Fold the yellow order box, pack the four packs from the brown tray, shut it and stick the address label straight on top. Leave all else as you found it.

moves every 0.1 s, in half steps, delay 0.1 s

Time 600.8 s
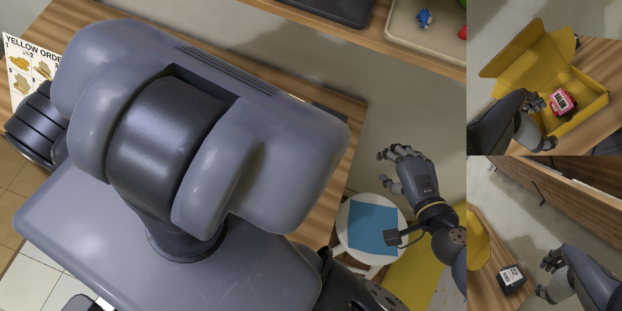C566 R592675324492585552487447584030t515524624i521569625m504570625r488570622l472572609e614616206 L495719330500600500455500411059t515490625i521416625m504416625r487415621l473414609e409672341

B437498530
B436498530
B437498530
B440498528
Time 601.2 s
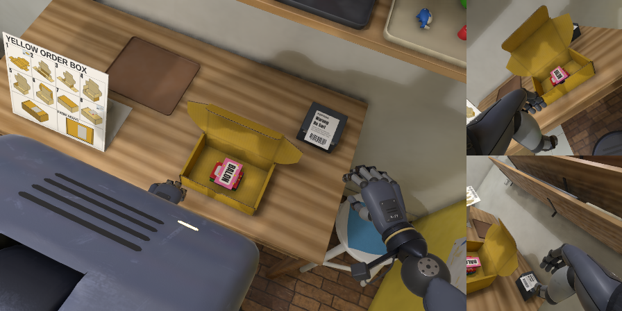C566 R571675310487585552479447582030t515524624i521569625m504570625r488570622l472572609e604616195 L474719307500600500464500407059t515490625i521416625m504416625r487415621l473414609e387672310

B446499525
B454499522
B463499518
R504504505 L504500505 B473499513
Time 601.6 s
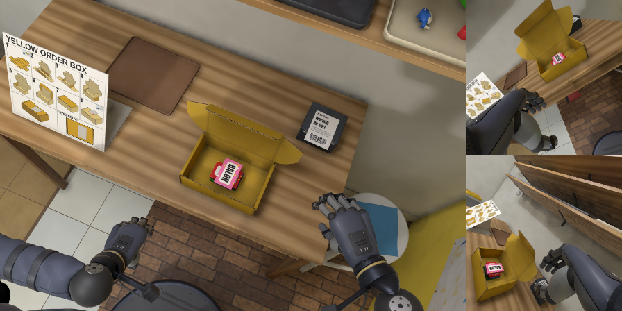C566 R554674295483585551472447580030t515524624i521569625m504570625r488570622l472572609e597616184 L457719285500600500472500404059t515490625i521416625m504416625r487415621l473414609e371672281

B484500506
R504502505
hold
hold
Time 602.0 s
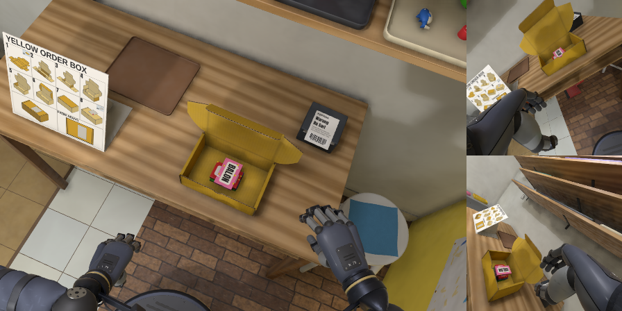C566 R549674290482585550470447579030t515524624i521569625m504570625r488570622l472572609e595616180 L453719277500600500474500403059t515490625i521416625m504416625r487415621l473414609e367672271

hold
hold
hold
hold
